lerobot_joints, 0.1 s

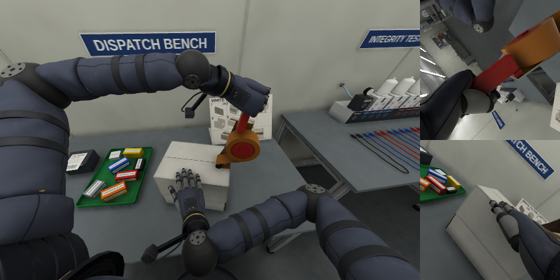R joints 64 -2 -104 125 2 -98 89, 318 162 922, 32 20 -92, 78 50 38, 33, tips 56 104 75, 27 146 93, 4 157 98, -18 147 95, -40 123 84. L joints 115 42 -94 114 91 -32 -73, 540 -6 1220, 89 -35 -31, 44 83 34, 0, tips 36 -62 103, 20 -35 73, 6 -34 71, -9 -30 67, -21 -29 64. Torso joints 695. Base. Head 16 42. Camera 129 22 1414, 72 21 -67, 28 -96 0
{"right_j1.pos": 63.7, "right_j2.pos": -2.1, "right_j3.pos": -104.0, "right_j4.pos": 124.8, "right_j5.pos": 1.6, "right_j6.pos": -98.2, "right_j7.pos": 88.7, "right_grip.pos": 34, "right_thumb_x.pos": 55.6, "right_thumb_y.pos": 103.9, "right_thumb_z.pos": 74.5, "right_index_x.pos": 27.0, "right_index_y.pos": 146.4, "right_index_z.pos": 93.2, "right_middle_x.pos": 4.1, "right_middle_y.pos": 157.0, "right_middle_z.pos": 97.5, "right_ring_x.pos": -17.7, "right_ring_y.pos": 147.3, "right_ring_z.pos": 94.6, "right_little_x.pos": -39.9, "right_little_y.pos": 123.0, "right_little_z.pos": 84.1, "left_j1.pos": 114.5, "left_j2.pos": 42.0, "left_j3.pos": -94.3, "left_j4.pos": 114.3, "left_j5.pos": 91.5, "left_j6.pos": -32.4, "left_j7.pos": -72.8, "left_grip.pos": 0, "left_thumb_x.pos": 36.0, "left_thumb_y.pos": -62.2, "left_thumb_z.pos": 103.4, "left_index_x.pos": 19.5, "left_index_y.pos": -34.8, "left_index_z.pos": 72.7, "left_middle_x.pos": 5.5, "left_middle_y.pos": -33.8, "left_middle_z.pos": 71.2, "left_ring_x.pos": -8.5, "left_ring_y.pos": -30.3, "left_ring_z.pos": 67.0, "left_little_x.pos": -21.0, "left_little_y.pos": -29.3, "left_little_z.pos": 64.4, "t1.pos": 694.9, "forward.pos": 0.0, "left.pos": 0.0, "turn_left.pos": 0.0, "pan.pos": 16.1, "tilt.pos": 41.8}

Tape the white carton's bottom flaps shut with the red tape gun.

{"right_j1.pos": 63.4, "right_j2.pos": -2.0, "right_j3.pos": -103.2, "right_j4.pos": 123.7, "right_j5.pos": 4.3, "right_j6.pos": -97.2, "right_j7.pos": 88.2, "right_grip.pos": 18, "right_thumb_x.pos": 55.6, "right_thumb_y.pos": 104.2, "right_thumb_z.pos": 74.7, "right_index_x.pos": 26.9, "right_index_y.pos": 141.4, "right_index_z.pos": 99.1, "right_middle_x.pos": 4.1, "right_middle_y.pos": 152.0, "right_middle_z.pos": 103.5, "right_ring_x.pos": -17.7, "right_ring_y.pos": 142.4, "right_ring_z.pos": 98.6, "right_little_x.pos": -39.9, "right_little_y.pos": 121.0, "right_little_z.pos": 87.1, "left_j1.pos": 111.7, "left_j2.pos": 49.0, "left_j3.pos": -92.5, "left_j4.pos": 117.2, "left_j5.pos": 93.7, "left_j6.pos": -29.2, "left_j7.pos": -76.6, "left_grip.pos": 0, "left_thumb_x.pos": 34.6, "left_thumb_y.pos": -65.3, "left_thumb_z.pos": 101.9, "left_index_x.pos": 20.5, "left_index_y.pos": -44.5, "left_index_z.pos": 51.7, "left_middle_x.pos": 4.4, "left_middle_y.pos": -44.8, "left_middle_z.pos": 55.1, "left_ring_x.pos": -10.1, "left_ring_y.pos": -40.3, "left_ring_z.pos": 49.0, "left_little_x.pos": -23.0, "left_little_y.pos": -40.4, "left_little_z.pos": 45.5, "t1.pos": 694.2, "forward.pos": 0.0, "left.pos": 0.0, "turn_left.pos": 0.0, "pan.pos": 15.9, "tilt.pos": 41.8}
